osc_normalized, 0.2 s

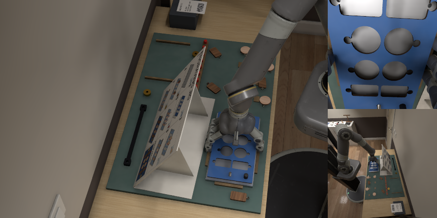R 311 265 44, 1 -1 -100, 96 28 1, 143, tips 0 -86 176, 30 81 178, 0 80 178, -30 80 178. Base. Camera 3 1221 1487, 32 -53 -78, -88 -47 -4

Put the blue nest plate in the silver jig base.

[0.000, 0.000, 0.026, 0.000, 0.000, 0.000, -0.96, 0.000, -0.022, -0.001, 0.000, 0.022, 0.000, 0.000, 0.021, 0.000, 0.000, 0.020, 0.000, 0.000, 0.000, 0.000]
